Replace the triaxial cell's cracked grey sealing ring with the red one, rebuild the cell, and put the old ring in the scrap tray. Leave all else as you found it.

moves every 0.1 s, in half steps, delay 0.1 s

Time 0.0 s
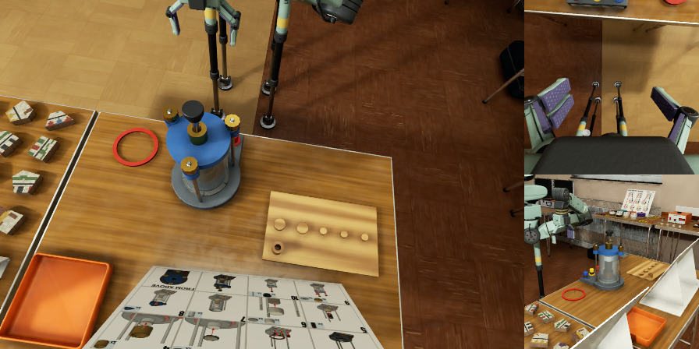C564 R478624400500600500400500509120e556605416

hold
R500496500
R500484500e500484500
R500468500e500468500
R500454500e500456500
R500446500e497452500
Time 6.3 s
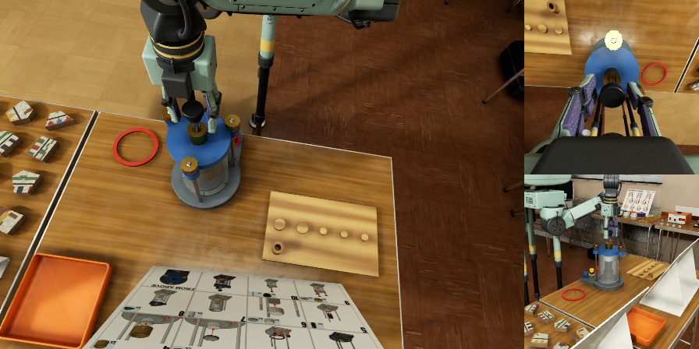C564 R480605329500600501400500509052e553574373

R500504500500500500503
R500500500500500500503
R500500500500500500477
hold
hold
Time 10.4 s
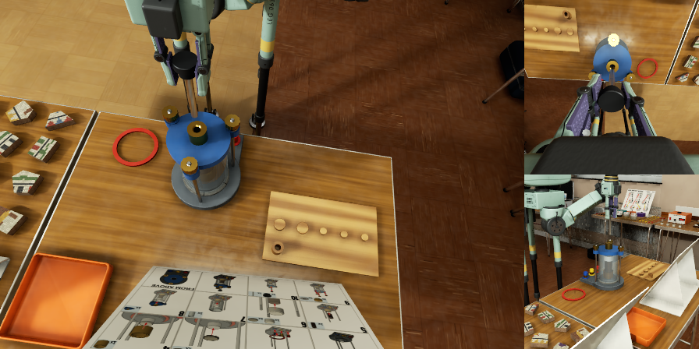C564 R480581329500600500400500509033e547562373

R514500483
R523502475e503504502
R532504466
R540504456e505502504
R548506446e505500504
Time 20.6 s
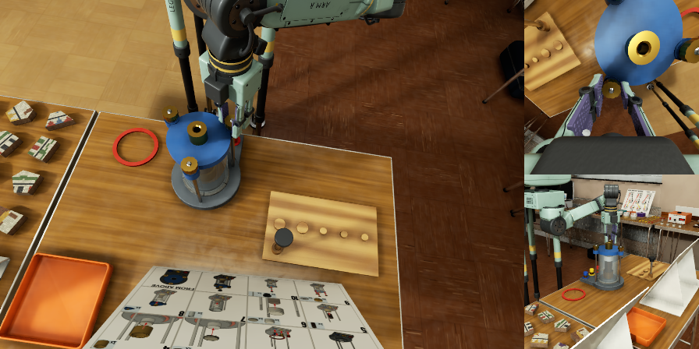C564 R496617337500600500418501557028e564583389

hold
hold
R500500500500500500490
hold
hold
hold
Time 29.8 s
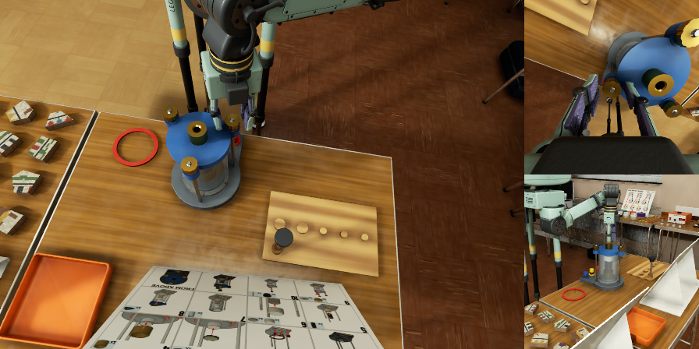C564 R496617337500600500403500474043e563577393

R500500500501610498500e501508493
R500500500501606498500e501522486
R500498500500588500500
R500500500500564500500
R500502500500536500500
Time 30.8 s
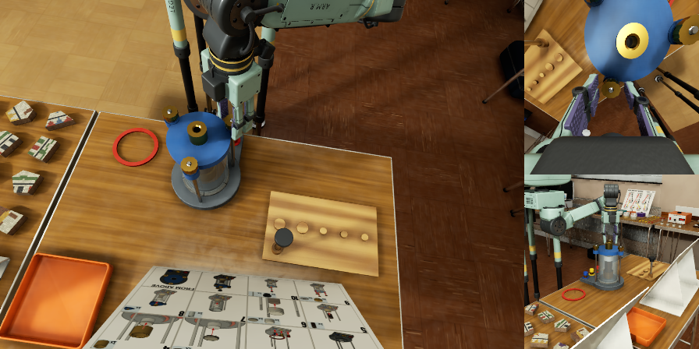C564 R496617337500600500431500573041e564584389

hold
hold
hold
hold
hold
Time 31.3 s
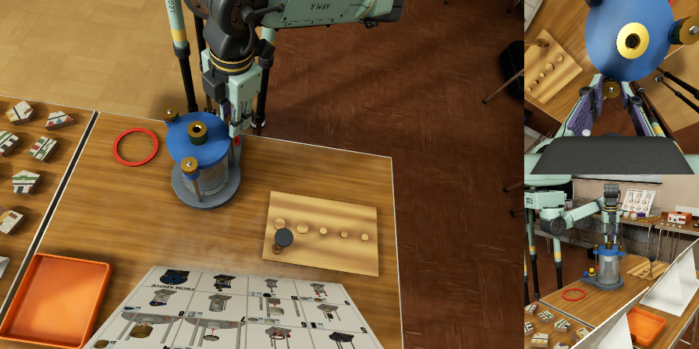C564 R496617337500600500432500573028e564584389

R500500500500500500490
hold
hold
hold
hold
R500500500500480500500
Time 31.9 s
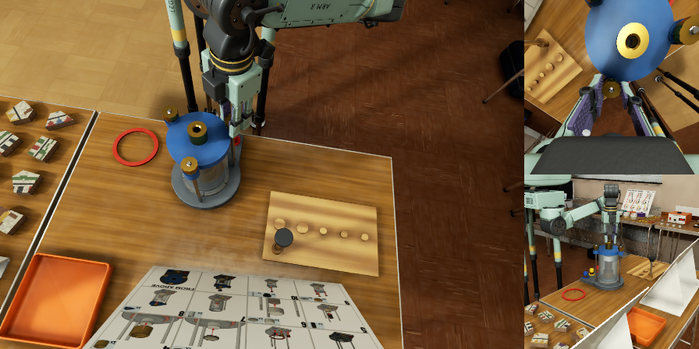C564 R496617337500600500431500573028e564584389

R500500500500458500500e499472514
R500498500500432500500
R500498500500414500500
R500498500500402500500e488444531
R500498500500404500500
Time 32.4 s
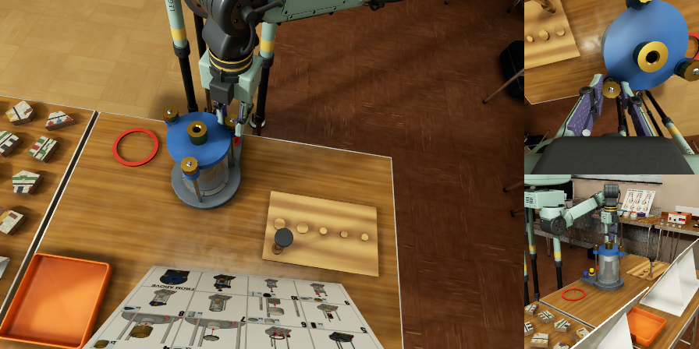C564 R496617337500600500404500527028e563577393

R502498501500402500500
R502498501500404500500e493476515
R502496501500402500500e500498503
R502496501500400500500e504506498
R503496502500402500500e503504500
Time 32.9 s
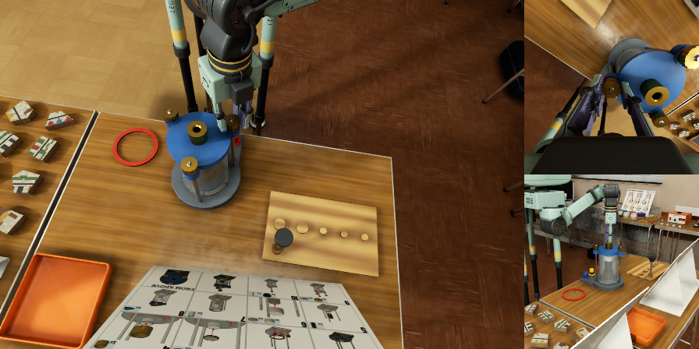C564 R495617337500600500418500443028e561568397

R503496502500404500500e503504500
R503496502500422500500e504508498
R503494502500444500500
R503494502500468500500
hold
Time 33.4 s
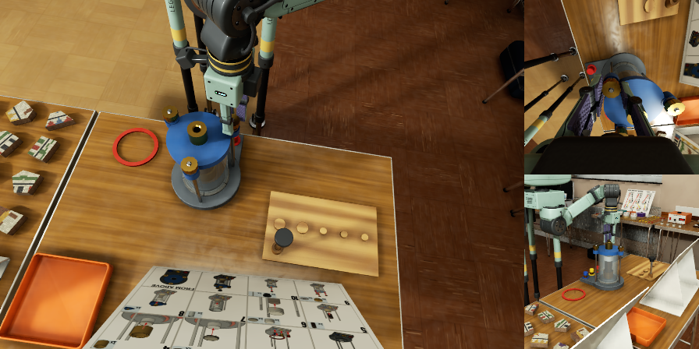C564 R495617336500600500472500404028e561569397

hold
R503494502500480500500e502502504
R503494502500454500500e503508500
R503494502498426499500e500498503
R502494504498406499500e499496504
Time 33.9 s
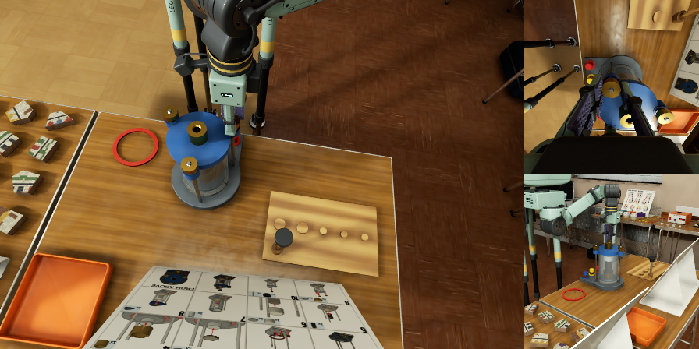C564 R495617336500600500497500400028e561569397

R502494504500398500500e503504500
R502494504500394500500e500498503
R502494504500394500500e499496504
R501494506500392500500e501504498
R501494506500394500500e500498500
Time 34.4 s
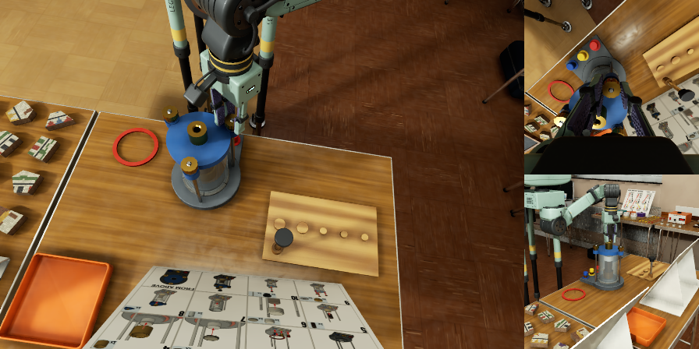C564 R496617336500600499579500438028e561568398

R501494506500400500500e499496502
R501494506500414500500e499498502
R501496506502436501500e503512492
R499496504503466500500
hold
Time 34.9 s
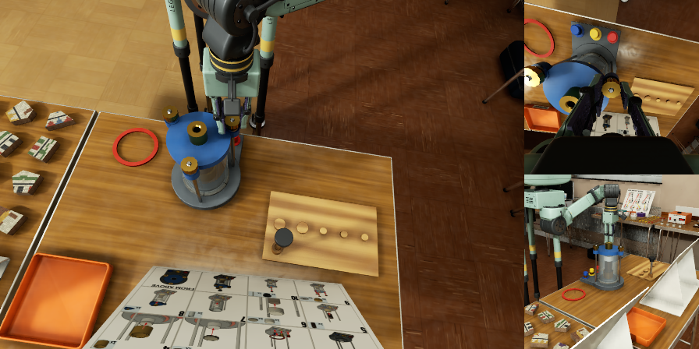C564 R496617336500600499600500504028e562569397

hold
R499496504500480500500
R499496504500454500500e495490509
R499496504502426501500e498498503
R499496504502408501500e502510494
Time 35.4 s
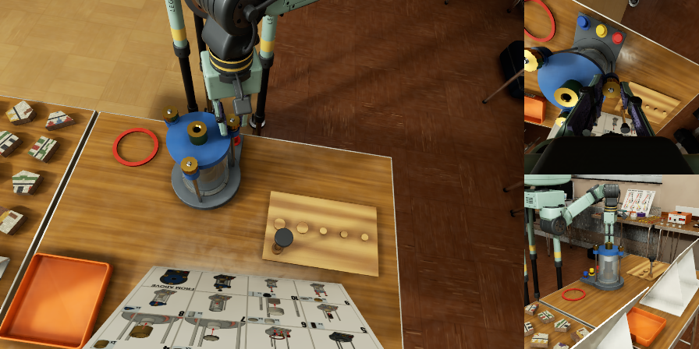C564 R496617336500600499595500531028e561568398

R499496504502398501500e501500498
R498496503502396501500e500498500
R498496503500394500500e501506498
R498496503500394500500e500502500
R498496503499392502500e500498503
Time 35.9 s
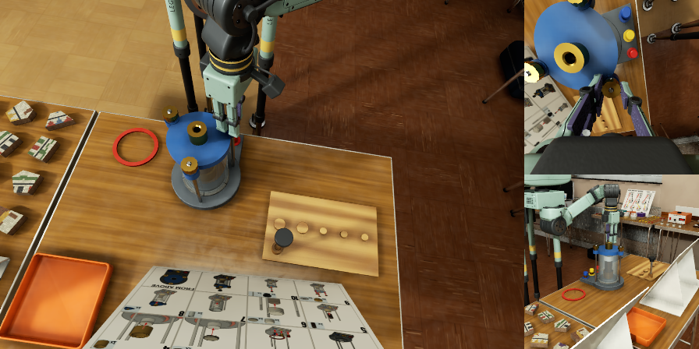C564 R496617336501600500532500595028e561569397

R499496502499398502500e500496503
R499496502499416502500e501502498
R499494502499436502500
R499494502499466502500
hold
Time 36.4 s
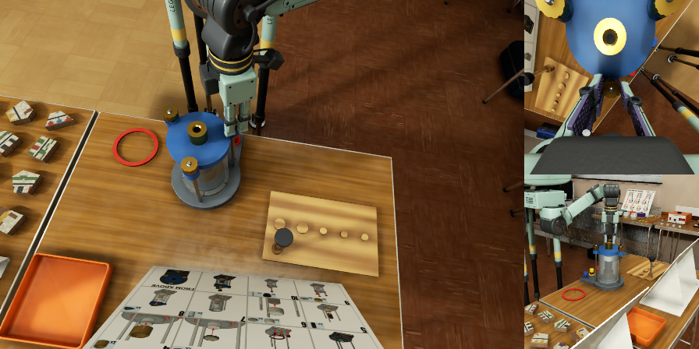C564 R496617337501600500463500593028e561568398

hold
R499498502500502500514
R500500503500504500500
R500500503500522500500
R501500498500546500500
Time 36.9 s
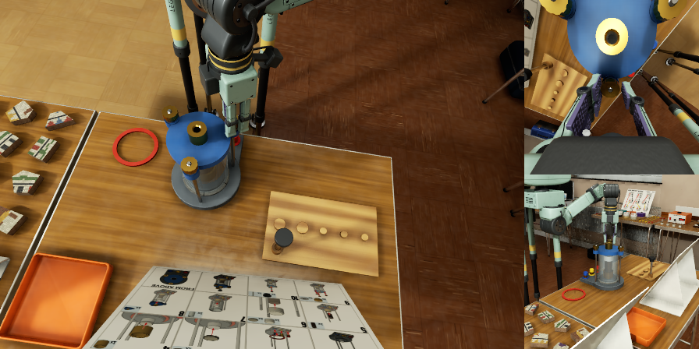C564 R496617337500600500459500591037e561567398

R500500497500576500500e513548474
R501502498500598500500
R500502500500608500500e508534481
R498502499501610498500e502514488
R497500500501608498500e499502494
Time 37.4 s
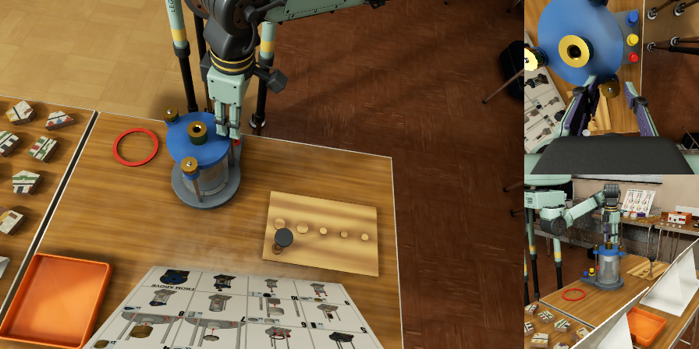C564 R496617337500600500535500594042e563577393

R500498500500612500500e498494503
R500498500500610500500e500496503
R502500501500612500500e500502500
R500500500500610500500e501502498
R500500500500608500500e500500500
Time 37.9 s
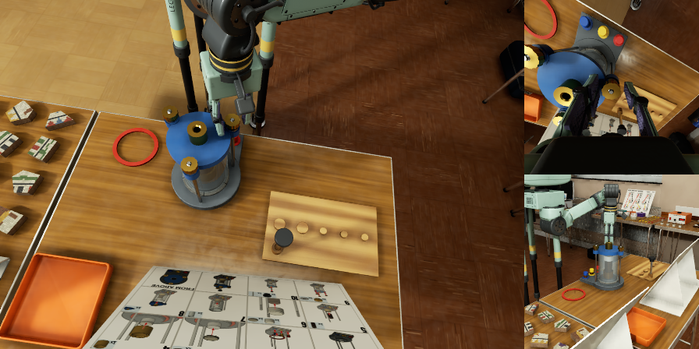C564 R496617337500600500598500520042e563577393

R500500500500608500500e499498502
R500500500500608500500e499498502
R500498500500610500500e500498500
R500500500500610500500e500498500
R500500500500612500500e499498502
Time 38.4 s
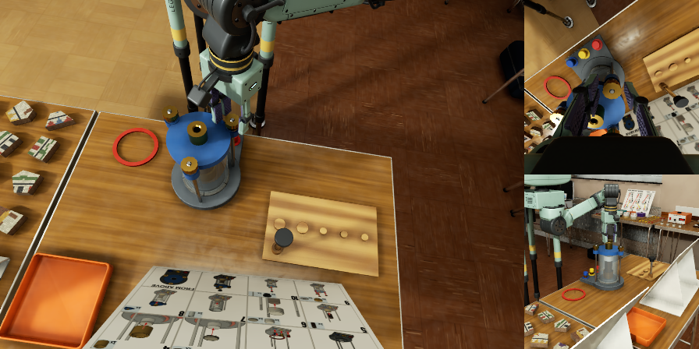C564 R496617337500600500571500430042e563577393

R500500500500610500500e501506498
R500500500500610500500e500502500
R500500500500610500500e500494503
R500500500500610500500e500500500
R500500500500610500500e500500500
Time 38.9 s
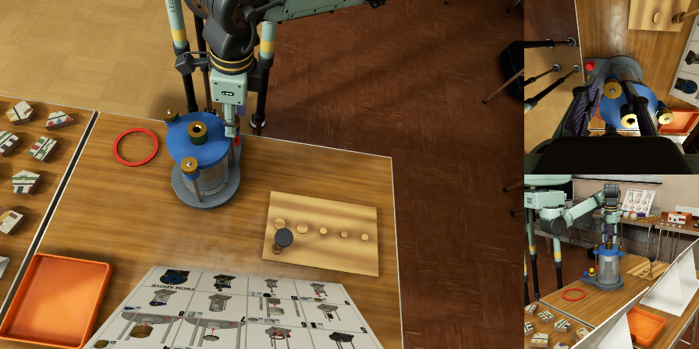C564 R496617337500600500480500402042e563576393

R500500500500608500500e501506496
R500500500500608500500e500502497
R500500500500612500500e498494503
R500500500498610499500e499498502
R500498500498610499500e500500497
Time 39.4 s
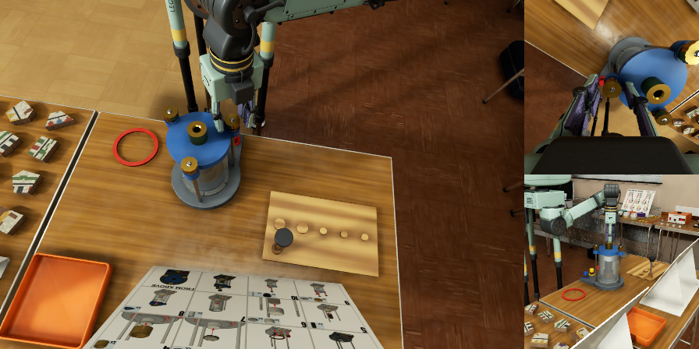C564 R496617337500600500407500463042e563577393

R500500500500612500500e500502497
R500502500501610498500e499508494
R500500500501606498500
R500500500500586500500e503536477
R500500500500564500500
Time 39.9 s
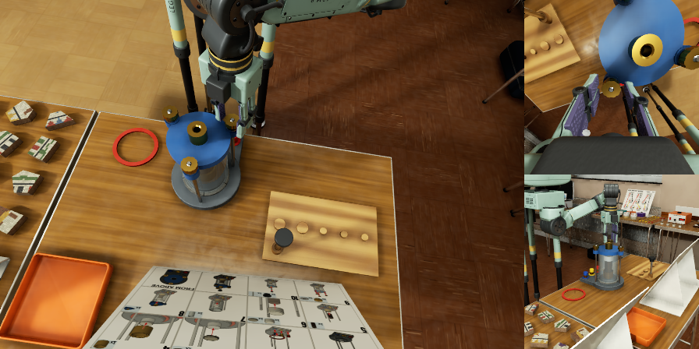C564 R496616337500600500417500556042e564580391

R499500502500536500500
R500500500
hold
R500500500500500500478
hold
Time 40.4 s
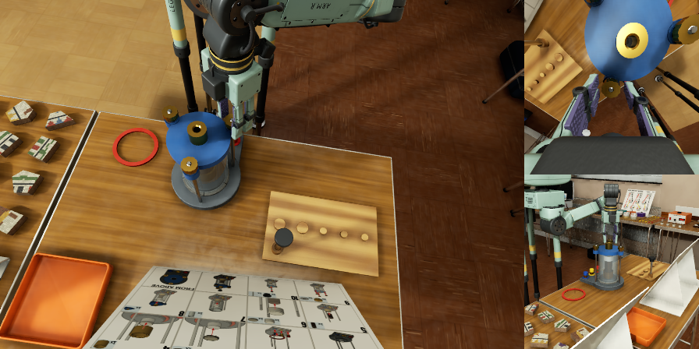C564 R496617337500600500432500573042e564584388

hold
hold
hold
hold
hold
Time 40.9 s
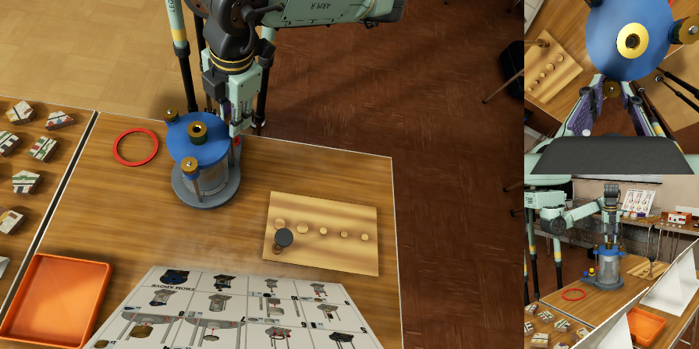C564 R496617337500600499432501573028e564584388

hold
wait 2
R499500502500478500500
R499500502500452500500
R499500502500422500500e496456525
R499500502500402500500
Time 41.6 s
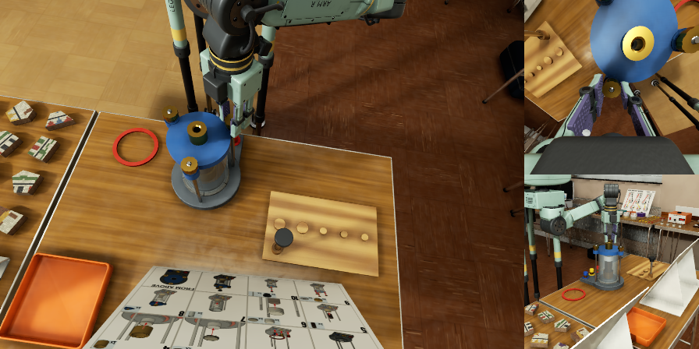C564 R496617337500600499425501566028e564582390

R500498500500392500500e489438537
R502498501500390500500
R502498501500388500500e490464523
R502496501500388500500e496480512
R502496501500388500500e498490506
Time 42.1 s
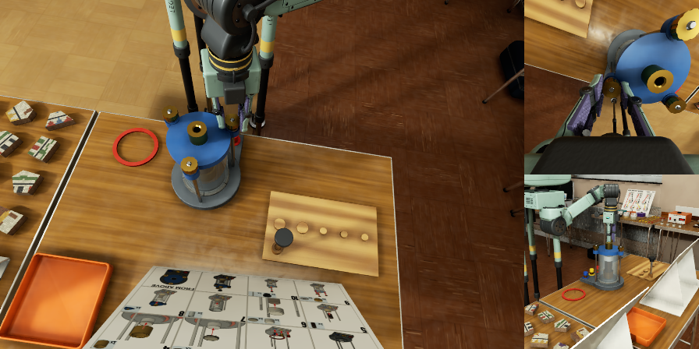C564 R495617337500600500404500473028e561569397

R502496501500394500500e503504500
R502496501500414500500e502502501
R502496501500434500500e502502501
R503496502500464500500
hold
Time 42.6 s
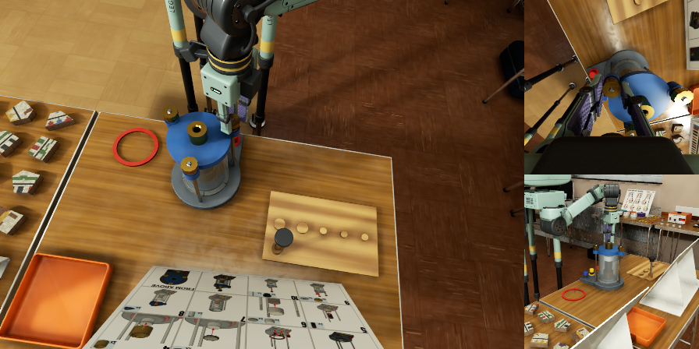C564 R495617336500600500456500410028e561568397

hold
R503496502500478500500e503502500
R503496502500452500500e505508497
R503496502500426500500e502498504
R503496502500404500500e499496507
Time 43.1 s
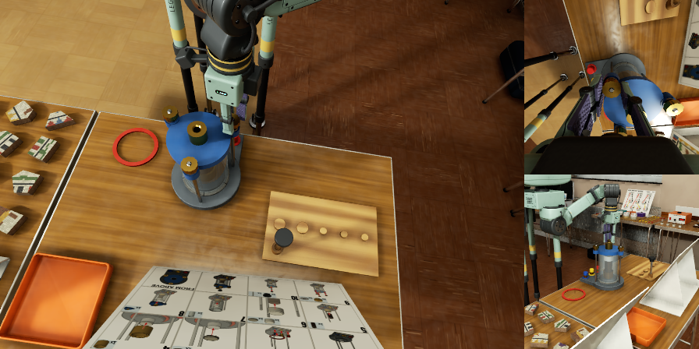C564 R495617336500600500477500403028e561569397

R503496502498392499500e502504501
R503496502498388499500e501498506
R503496502498390499500e499494507
R503494502498390499500e503502502
R503496505500388500500e504508498
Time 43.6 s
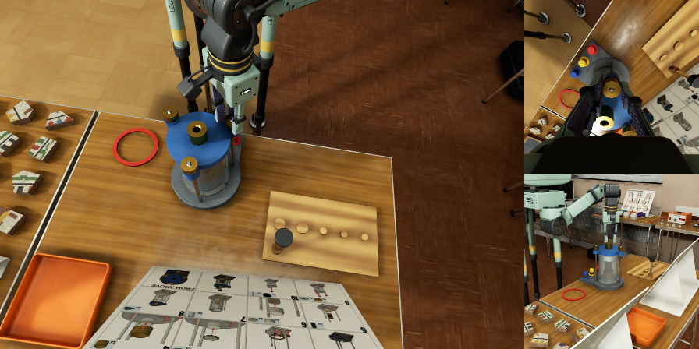C564 R495616336500600500564500423028e561568397

R503496505500394500500e501496506
R502496504500412500500e497490508
R502496504501436498500e501506498
R502496504501464498500
hold
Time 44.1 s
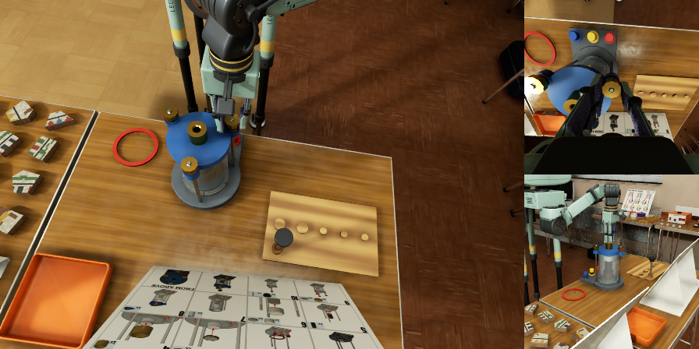C564 R496616336500600499600500497028e561568397

hold
R502496504500478500500
R502496504500454500500e500498500
R501496506501426498500e501504496
R501496506500404500500e501504496
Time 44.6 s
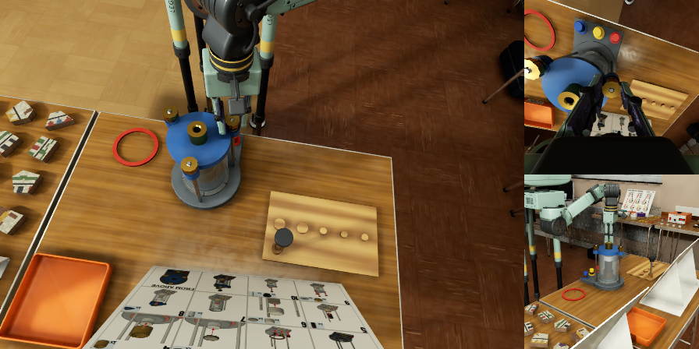C564 R496616336500600499598500519028e561568398

R501496506500392500500e499498502
R499496504502390501500e499494502
R499496504502390501500e500498500
R499496504502390501500e501508496
R499496504502388501500e500500500
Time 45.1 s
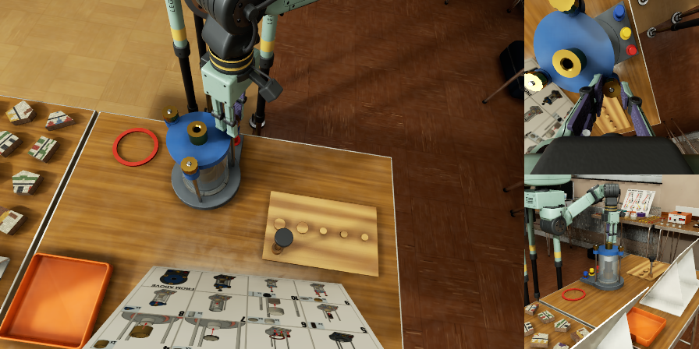C564 R496616336501600499545500590028e561568398

R499496504500394500500e500498503
R500496503499412502500e500498503
R499496502499438502500e500498503
R499496502500464500500
hold
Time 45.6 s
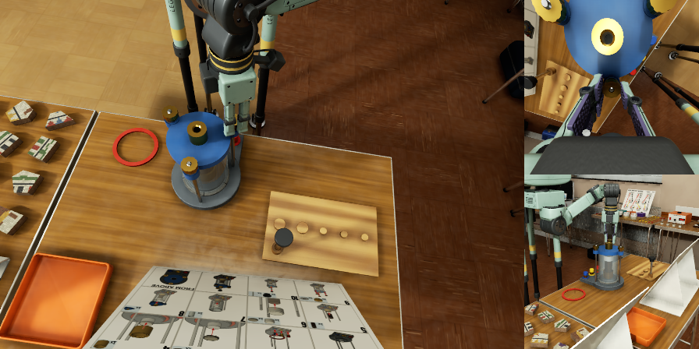C564 R496616336501600500463500593028e561568398

hold
hold
R499498502500502500515
R499500502500506500500
R500502500500522500500
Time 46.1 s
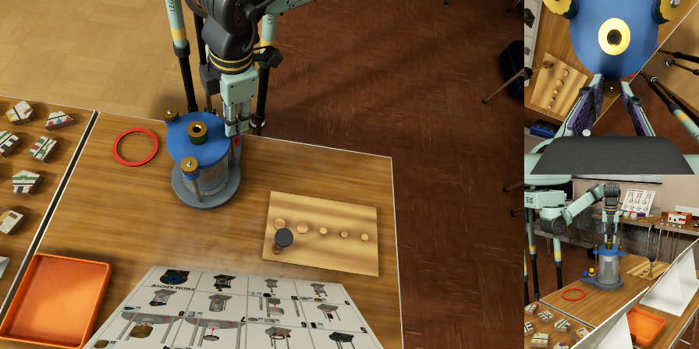C564 R496616337501600500457500590030e561567398

R501502498500546500500
R500500500500576500500e511548476
R500500500500598500500
R500500500500606500500e506532482
R500500500501608498500e501500498
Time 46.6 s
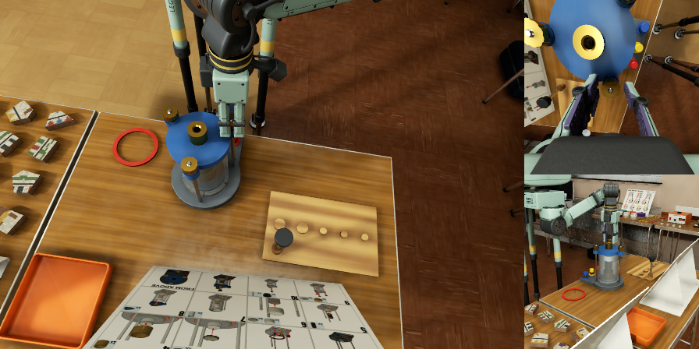C564 R496616337500600499507501600043e563576394

R499500502501612498500e500500497
R500500500500610500500e500500500
R500500500500610500500e499494504
R500500500500610500500e500500500
R498500499500608500500e498500499
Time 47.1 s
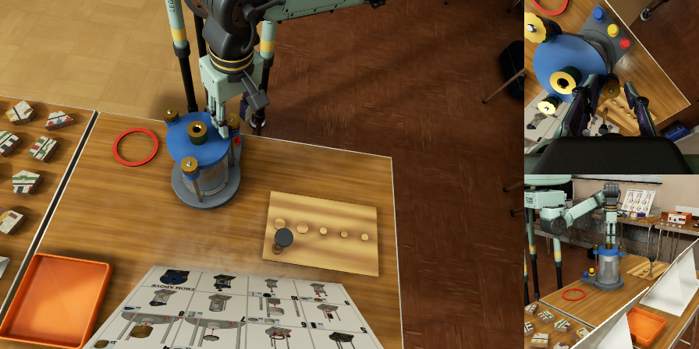C564 R496616337500600500587500549043e563576393

R500500497500610500500e501506496
R502500501500610500500e501502498
R500500503500612500500e499494504
R500500500500608500500e499498502
R500500500500610500500e500504497
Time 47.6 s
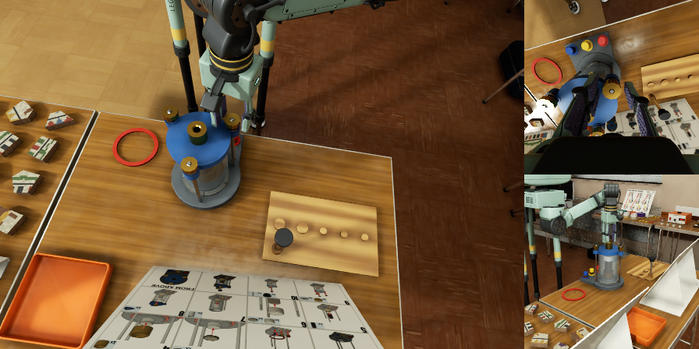C564 R496616337500600500588500453043e563576393

R500500500500612500500e500502497
R500500500500608500500e500498500
R500500500500610500500e499498502
R500500500500610500500e499498502
R500500500500612500500e500498500
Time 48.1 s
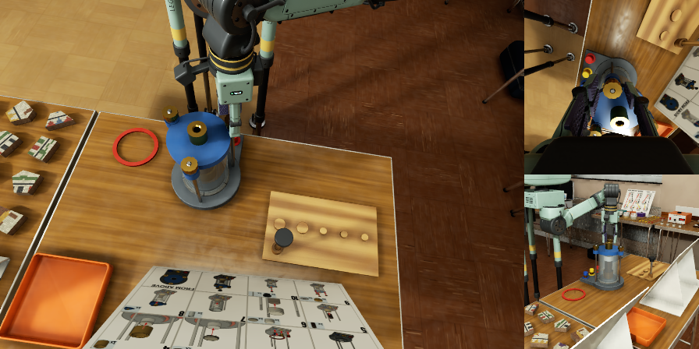C564 R496616337500600500510500401043e563577393

R500498500500612500500e500498500
R500500500500610500500e499498502
R500500500498612499500e500508497
R500500500498610499500e500502497
R500500500500612500500e499494502
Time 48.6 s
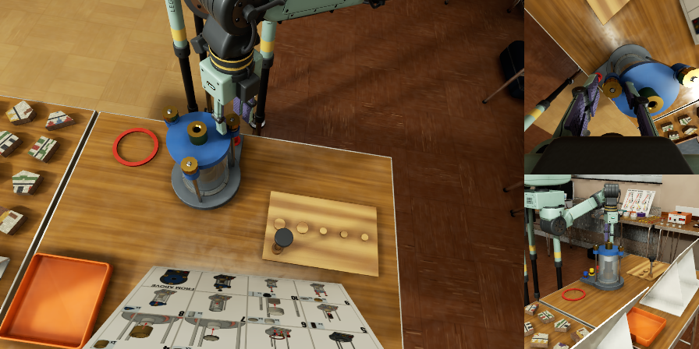C564 R496616337500600500422500437043e563577393

R500500500501608498500e498498499
R500500500501608498500e498500499
R500500500500610500500e502514491
R500500500500606500500
R500500500500590500500
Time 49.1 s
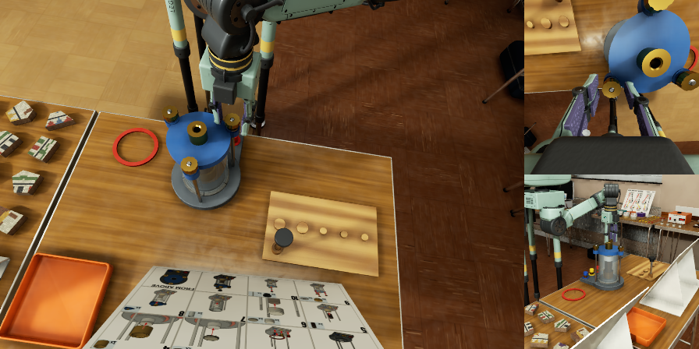C564 R496616337500600500405500531043e563578392

R500502500500564500500
R500500500500532500500
R502500501501512498500
R500500500
R500502500500500500477
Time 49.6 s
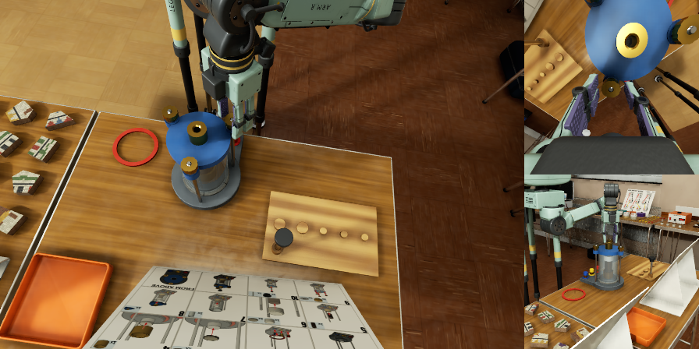C564 R496616337500600500432500573043e564585388

hold
R500500500
hold
hold
hold
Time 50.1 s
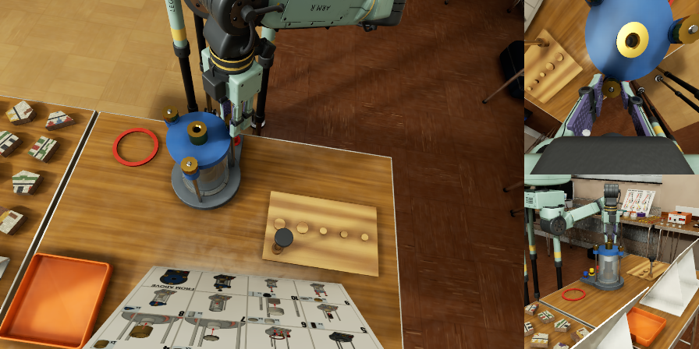C564 R496617337500600500432500573029e564586388

hold
hold
hold
hold
R500498500500478500500e498482512
R500498500500452500500
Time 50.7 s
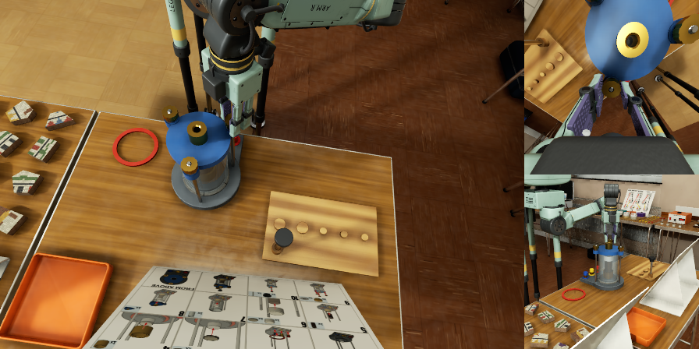C564 R496617337500600500432500573028e564586388

R500498500500424500500
R500498500500404500500e494446531
R501498498500392500500
R501498498500390500500
R501496498500388500500e489454524
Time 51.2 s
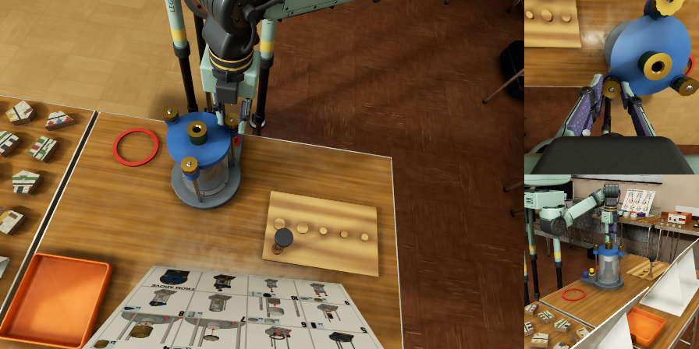C564 R496617337500600500400500502028e563574394

R501496498500390500500e493476512
R501496498498390499500e498492503
R504496498498390499500e499498502
R503496500500388500500e500498503
R504496501500394500500e502500501
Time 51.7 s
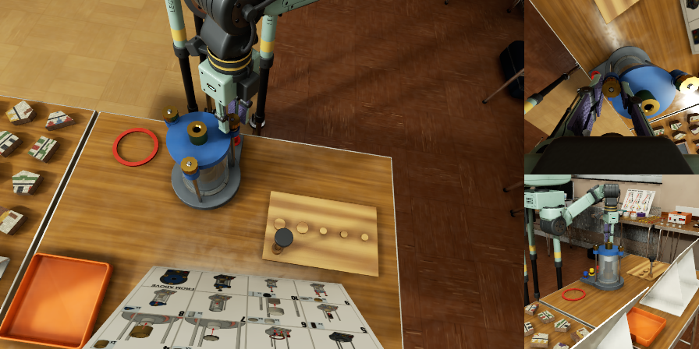C564 R495616337500600500444500417028e561568397

R504494501500410500500e502500501
R504494501498436499500e504510495
R504496501498466499500
hold
R503496502501498498500
